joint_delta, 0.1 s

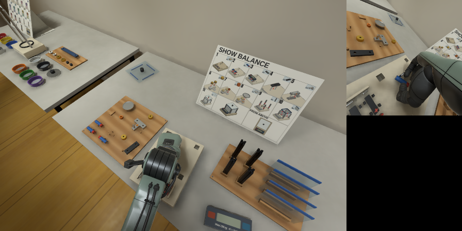R joints -33 1 101 8 -65 -12, 476 313 47, 1 1 -100, 71 70 1, 11, tips 22 34 128, 24 75 130, 8 52 90, -13 48 80. Torso joints 680. Base. Camera 347 68 661, 34 50 -79, 80 -60 -3

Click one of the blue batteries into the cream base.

R499505486497503501502t500501499i500504500m500500500r500500500 B500500500
